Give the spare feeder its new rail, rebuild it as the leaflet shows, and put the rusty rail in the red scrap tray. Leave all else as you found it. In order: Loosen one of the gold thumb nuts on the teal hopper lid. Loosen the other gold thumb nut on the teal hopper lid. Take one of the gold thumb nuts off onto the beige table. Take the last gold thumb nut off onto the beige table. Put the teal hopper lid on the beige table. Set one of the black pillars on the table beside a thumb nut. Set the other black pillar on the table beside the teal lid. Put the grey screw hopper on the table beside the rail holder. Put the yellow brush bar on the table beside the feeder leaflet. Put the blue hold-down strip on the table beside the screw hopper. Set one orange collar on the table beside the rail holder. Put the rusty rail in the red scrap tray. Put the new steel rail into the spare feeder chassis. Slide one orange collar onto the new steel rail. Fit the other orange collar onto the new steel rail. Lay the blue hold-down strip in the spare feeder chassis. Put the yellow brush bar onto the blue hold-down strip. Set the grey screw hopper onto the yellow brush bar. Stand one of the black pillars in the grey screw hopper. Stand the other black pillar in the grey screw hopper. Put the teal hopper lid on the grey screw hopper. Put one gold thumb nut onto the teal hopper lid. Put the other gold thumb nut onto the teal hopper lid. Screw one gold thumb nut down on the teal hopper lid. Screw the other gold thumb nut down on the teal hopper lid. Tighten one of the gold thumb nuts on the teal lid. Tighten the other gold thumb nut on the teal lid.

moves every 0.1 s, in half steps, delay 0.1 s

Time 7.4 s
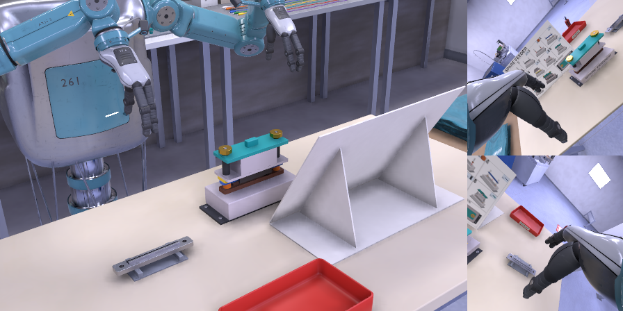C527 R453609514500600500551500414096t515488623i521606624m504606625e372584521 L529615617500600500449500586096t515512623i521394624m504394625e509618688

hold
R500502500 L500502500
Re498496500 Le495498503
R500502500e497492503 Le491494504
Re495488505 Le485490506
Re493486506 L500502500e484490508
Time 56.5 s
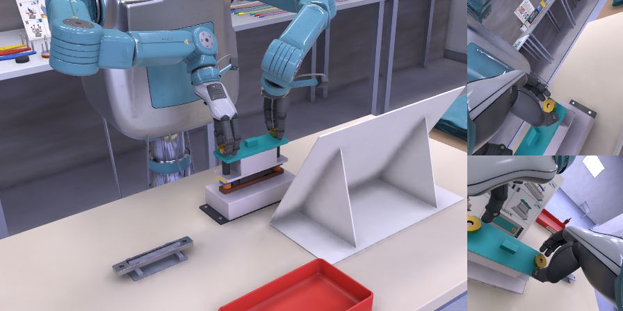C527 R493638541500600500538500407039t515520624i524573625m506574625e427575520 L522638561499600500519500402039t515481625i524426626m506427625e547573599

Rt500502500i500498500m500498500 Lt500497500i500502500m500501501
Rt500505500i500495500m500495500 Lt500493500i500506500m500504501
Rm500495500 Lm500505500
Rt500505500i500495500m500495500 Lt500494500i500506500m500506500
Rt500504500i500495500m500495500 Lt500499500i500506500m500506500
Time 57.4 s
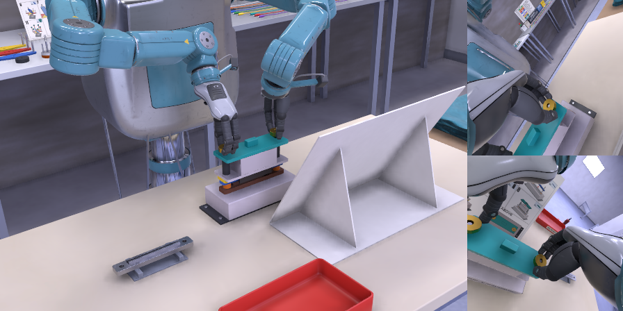C527 R493638541500600500538500407026t515523624i524564626m506564626e427575520 L522638561500600500520500402025t515476625i524437626m506436626e547573599

Rt501513497i499495498m500496497 Lt501482496i499506498m500506497
R499500502500496500500t501516497i499494498m500495497 L500500500500498500500t501482495i499508498m500508497
R500500500500462500500t501514497i499494498 L500500500500464500500m500508497
R500500500500418500500i499493498m500494498e426478484 L498500500500418500500
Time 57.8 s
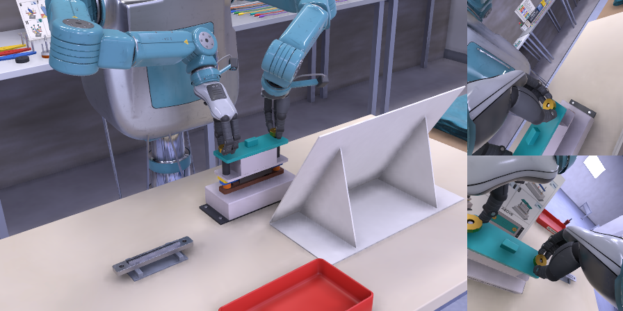C527 R493638541500600500548500412023t515526624i524564625m507564625e424574520 L522638561500600500530500404022t515473624i524436626m506435626e548574600

R500500500500394500500t501514496m499493497 L498500500500394500500
R500500500500388500500t501515496i499492498e411472490 L500500500500388500500e567500559
R498500500502396500500 L500500500500398500500
R499500502502408500500e463456501 L500500498500410500500
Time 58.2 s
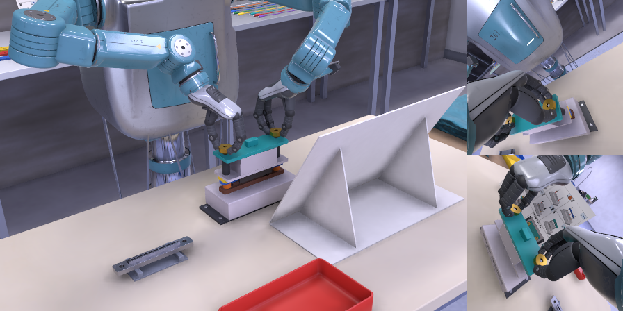C527 R493638541499600500596501471022t516527624i524564625m506564625e407568517 L522638561501600500588499453022t515473624i524436626m507435626e561575611

R499500502502418500500 L500500498500420502500
R498500500500430500500e508450506 L500500500499430502500e538490552
R500500500500440498500 L500500500498440500500
R500500498500446500500 L500500498500444500500
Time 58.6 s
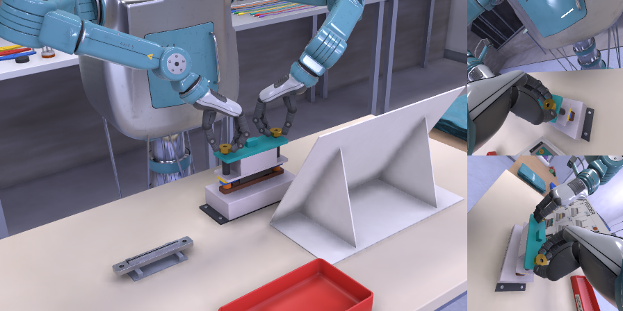C527 R493638541500600500597501523022t515527624i524564625m506564625e407559518 L522638561500600500600500504022t515473624i524436626m507435626e570573623

R500500498500444500500 L500500498500444500500t503484496
R500500498500434500500e509548496 L501500498500436500500e520472538
R500500500500424500500t500514497 L501500498500424498500e515448535
R498500500500422500500 L501500498500422498500e503430520
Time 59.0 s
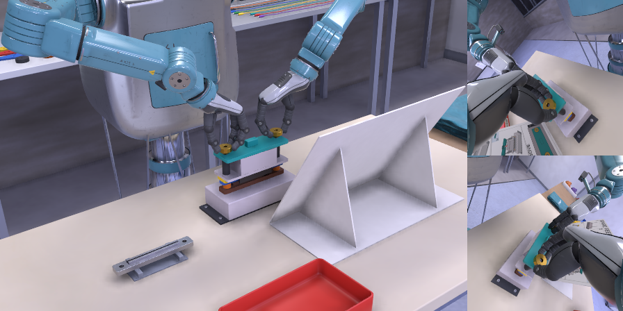C527 R493638541500600500576500565022t516527624i524565625m506564625e410567518 L522638561501600500586499551022t516473624i524436626m507435625e574566631

R498500500502434500500 L501500498500436500500
R500500500500448500500 L501500498500452502500e483434492
R500500500500456500500 L502500500500458500500e481440488
R500500500500458500500 L502502500500458500500e488470493
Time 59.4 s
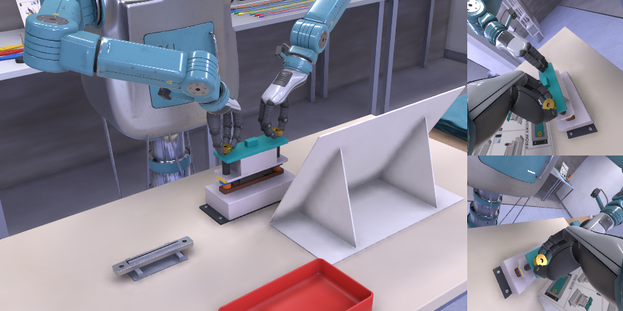C527 R493638541500600501542499591022t515527624i524564625m506564625e417573518 L522638561500600500560500580022t517473625i524436626m507436625e571552630

R500500500498456500500 L500502502500456500500e509516510
R500500500498440500500 L500502502502440500500
R498500500498422500500 L502502500500420500500e522596515
R498500500500410500500 L504502499500404498500i498509497
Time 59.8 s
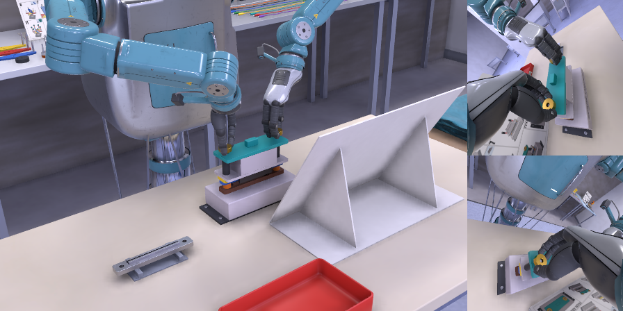C527 R493638541500600500499500600022t515527624i524564625m506564625e429574521 L522638561500600501521499598022t515473625i524436626m506435625e574562633

R500500500500398500500e585498534 L504500499500394498500
R498500499498390500500 L504500499500388498500
R498500499498388500500t500514496m501494498e574490539 L504500499498386499500e452526417
R500500500499408502500 L502500500500406498500e452508426
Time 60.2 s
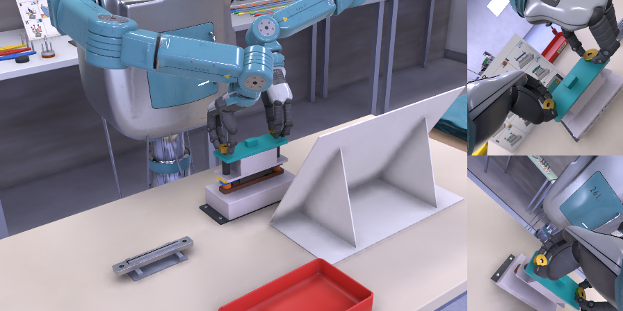C527 R493637541500600501429500570022t514526624i524564625m506564625e445574529 L522638561499600500444500583022t517473625i524436625m506436625e568571620

R500500500498452500500 L502500500500450498500
R500500500498486500500
hold
hold
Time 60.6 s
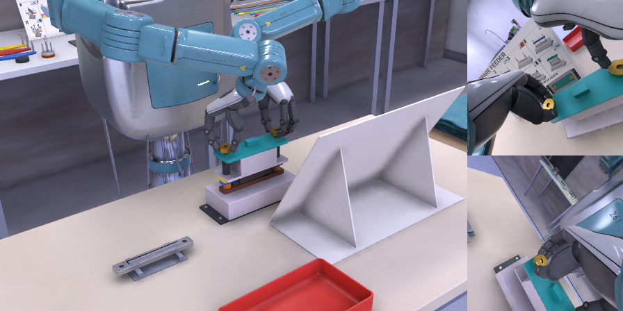C527 R493637541500600500415500553022t514526624i524564625m507564625e449573531 L522638561500600499427500568022t517474625i524436625m506436625e564571615

Rt501508498i499496499m500496499 Lt500490498i499505499m500504499
Rt500501500i500499500m500499500 Lt500499500i500501500m500501500
Rt500499500i500501500m500501500 Lt500501500i500499500m500499500
Rt500499500i500502500m500502500 Lt500501500i500498500m500498500
Rt500498500i500502500m500503500 Lt500501500i500497500m500497500
R500500500500508500500t500498500i500503500m500503500 L500500500500508500500t500502500i500497500m500497500
R500500500500546500500t501494500i500508500m500507500 L500502500500546502500t499506499i500492500m500492500
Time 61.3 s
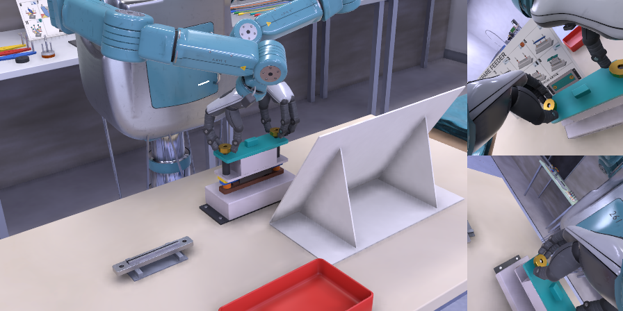C527 R493637541500600500416500554028t514524624i524566625m507567625e449573531 L522637560500600500428501569028t517477625i524434626m507434626e565571616

R500502500501588498500t501496500e451508469 L500502500502588501500t499506499e544478567
R500502500501608498500 L498500500500610500500t499503499
R500498500500610500500e418502461 L496498501500612500500t499500500e538470575
R502498500502598500500t501500500 L499498502500600502500
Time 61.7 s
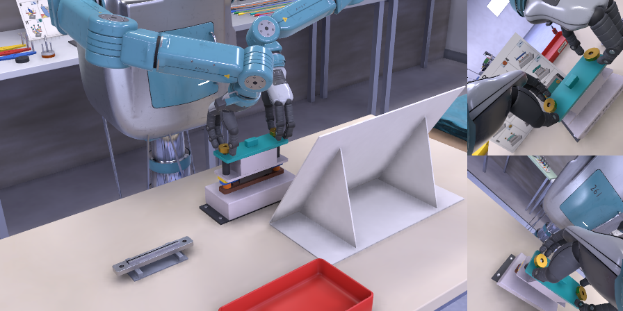C527 R493638541500600499464501593039t514520624i524573625m507573625e435575523 L522638561501600501482500598040t516482624i524427626m507426626e573566630

R501498498502586500500e425494474 L500498500500586502500e504450526
R500500500502578500500 L500500500499578502500t500499500
R500500500502564500500 L500498498499566502500
R500500500501552498500 L501496498499552502500
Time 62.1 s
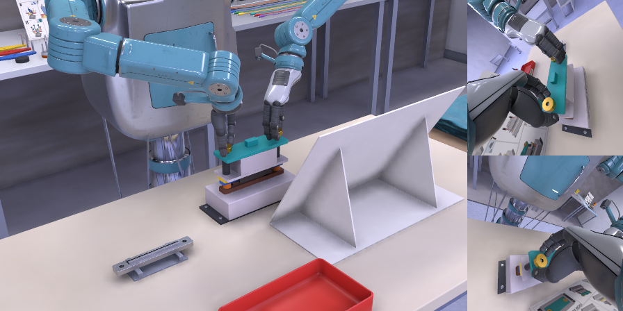C527 R493638541499600500525500597039t515520624i524574625m507573625e421574519 L522638561501600501543499590040t515481624i524426626m507426626e573556632

R500500500500548498500e457484492 L501498498500548500500e501512498
R500498500500548500500 L500500498500548500500
R502498500500554500500 L498502500500554500500
R500500498500568500500e458462498 L500500502500568500500
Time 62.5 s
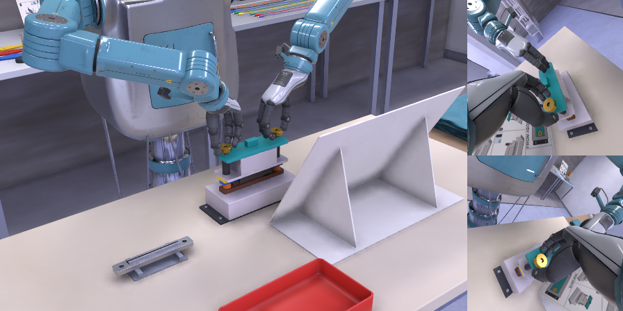C527 R493638541499600500559501581039t515520624i524574625m507573625e412570518 L522638560501600500572500569039t515481624i524426626m507426626e574562632

R500500498500578500500e468438502 L499500502500580502500
R500500500500570498500 L496498501500574502500
R500500502501556498500e501432510 L498500500500558500500
R500498502502546500500 L500500500498548500500
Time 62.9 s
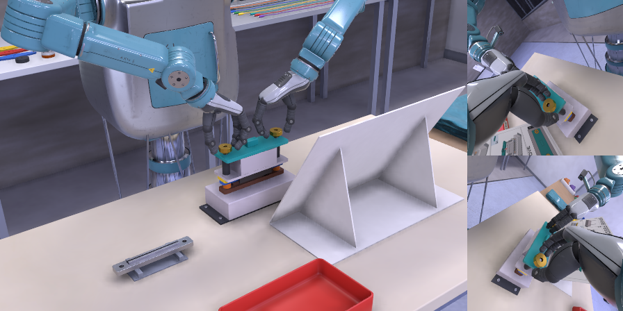C527 R493638541500600499591501542039t515520624i524574625m507573625e409557519 L522637561500600500597500523039t515481624i524426626m507426626e571572626

R500498500502544501500e511460510 L500500500500544500500
R499500502502544500500e491508498 L502500500500544500500
R499502502500556500500 L500502500500556498500
R500502498500574500500e475590484 L500500500500574498500e458504442
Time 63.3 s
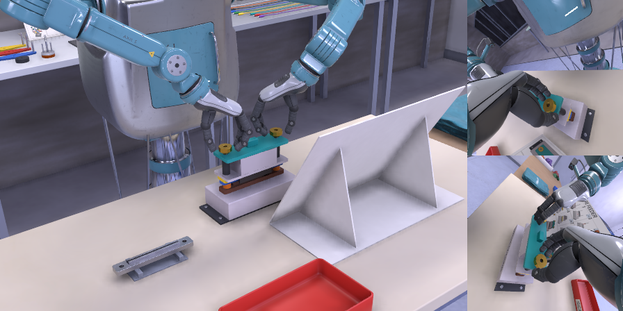C527 R493638542499600500600501509039t515520624i524574625m507573625e408556519 L522638561499600500599501489039t515481624i524426626m507426626e567574619

R503498495500590498500 L500500500500586500500
R500498494500602498500 L500500498500598500500e437500429
R503498497498610499500 L500500500500608498500
R502500500498614500500 L502500501500612498500e434492443
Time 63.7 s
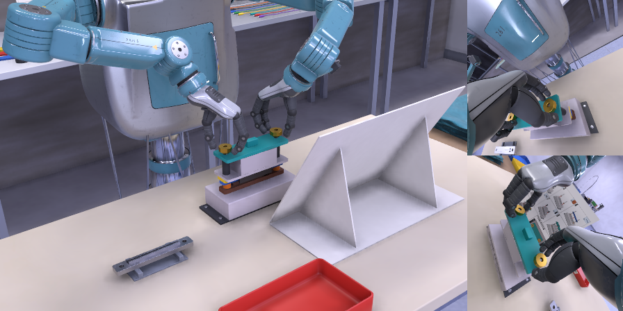C527 R493638541500600501583501445039t515520624i524574625m507573625e414570518 L522638561499600500571501429039t515481624i524426626m507426626e554575605

R500500500500602500500e598516520 L502500500500602498500
R500500502498562500500 L502500500501562496500
L500500500501522498500
hold
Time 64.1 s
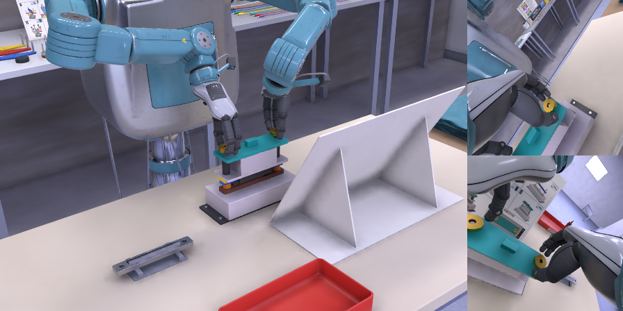C527 R493638541501600500538500408039t515520624i524574625m507573625e427572520 L522637561500600500520500402039t515481624i524426626m507426626e547573599

R500500498500500502500
hold
hold
Rt500504500i500496500m500496500 Lt500496500i500504500m500504500
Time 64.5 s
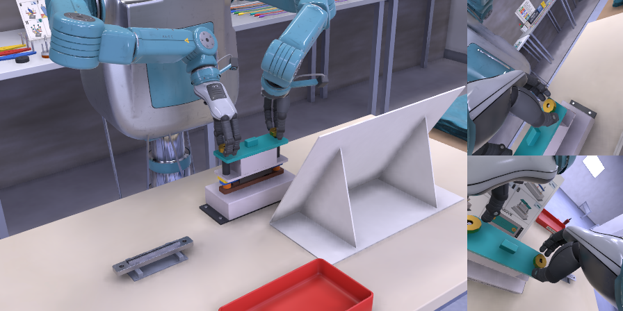C527 R493637541500600500538500407039t515520624i524574625m507573625e427572520 L522638561500600501520501402039t515481624i524426626m507426626e547573599

Rt500505500i500495500m500495500 Lt500495500i500506500m500506500
Rt500505500i500495500m500495500 Lt500495500
Rt500504500i500495500m500495500 Lt500495500i500506500m500506500
Rt500499500i500495500m500495500 Lt500496500i500506500m500506500
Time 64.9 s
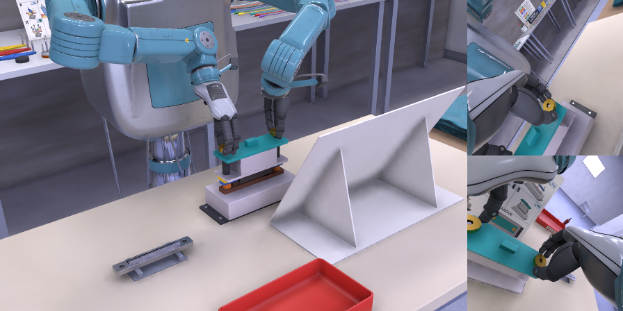C527 R493638541500600500538500408029t515524624i524568625m507568625e427572520 L522638561500600500520501402028t516476625i524433626m506432626e547573599

Rt500499500i500495500m500495500 Lt499501500i500506500m500506500
Ri500494500m500495500 Li500506500m500501500
Rt500502500i500499500m500499500 Lt500495499i499502499m500503498
Rt500508499i499497499m499497499 Lt501487497i499504498m500505497
Rt501514497i498494498m499495497 Lt502482496i498506498m499508497
R500500502500490500500t501516496i498492497m499493496 L500500500498490500500t501487497i499505498m499506498
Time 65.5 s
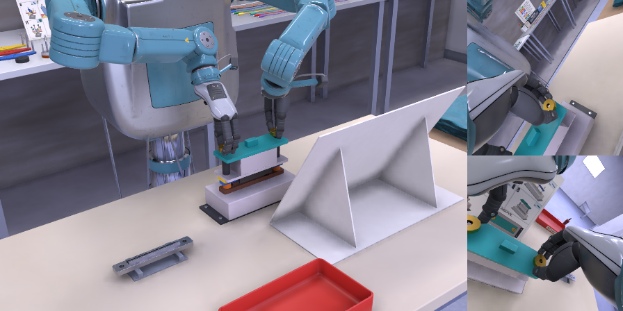C527 R493637541500600500538500408025t515524625i524564626m506564626e427572520 L522638561500600500520501402024t515475624i524437625m507435625e547573599

R500500502500450500500m500493497e456486489 L500500500498450499500
R500500500500408500500t501516496i499490497m500492497 L498500500500410500500t501489498
R500500500500390500500e405472485 L498500499500390500500e560506551
R500500502500390500500 L500500498500390500500t501488497i499506499m500507498
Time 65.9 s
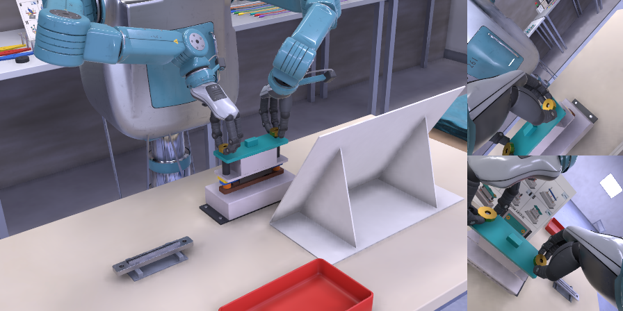C527 R493638541499600500575500434022t515526624i524564625m506563625e413568518 L522638561500600500561500420023t516474624i524436625m506435625e555575606

R499500502502402500500e444466500 L500500500500402502500t500487497e562498565
R499500502502412500500e476450504 L500500500500414502500t500486496i499508498m500508497
R499500502502422500500 L500500498500424500500t501484496m500509497
R499500502502436500500 L500500498500436500500
